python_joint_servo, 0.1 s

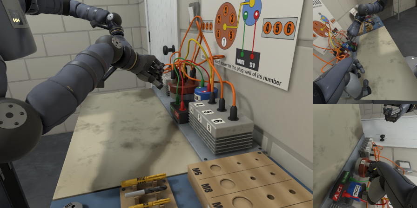R joints 27 36 -50 121 15 -55 -28, 525 -80 122, 75 -17 -64, 22 97 0, 11, tips 17 29 106, 18 65 108, 7 43 74, -10 40 66, -22 39 59. L joints 89 76 -108 116 115 -48 -42, 393 242 142, -16 -6 -98, -34 94 0, 11, tips 17 -29 106, 18 -65 107, 7 -44 74, -10 -40 66, -22 -39 59. Torso joints 786. Base. Camera 372 -721 321, 18 91 -37, 98 -21 -6
right.servo_j([0.466, 0.629, -0.877, 2.120, 0.253, -0.956, -0.495])
right.gripper.move(0.011)
right.move_thumb(0.017, 0.029, 0.106)
right.move_index(0.018, 0.065, 0.108)
right.move_middle(0.007, 0.043, 0.074)
right.move_ring(-0.010, 0.040, 0.066)
right.move_little(-0.022, 0.039, 0.059)
left.servo_j([1.562, 1.324, -1.877, 2.031, 2.007, -0.846, -0.731])
left.gripper.move(0.011)
left.move_thumb(0.017, -0.029, 0.106)
left.move_index(0.018, -0.065, 0.107)
left.move_middle(0.007, -0.044, 0.074)
left.move_ring(-0.010, -0.040, 0.066)
left.move_little(-0.022, -0.039, 0.059)
torso.move(0.786)
base.move(0.000, 0.000, 0.000)

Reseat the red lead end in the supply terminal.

right.servo_j([0.468, 0.628, -0.877, 2.119, 0.255, -0.959, -0.495])
right.move_thumb(0.017, 0.028, 0.106)
right.move_middle(0.007, 0.044, 0.075)
right.move_little(-0.021, 0.039, 0.060)
left.move_index(0.017, -0.065, 0.107)
left.move_middle(0.007, -0.044, 0.073)
left.move_little(-0.021, -0.039, 0.059)
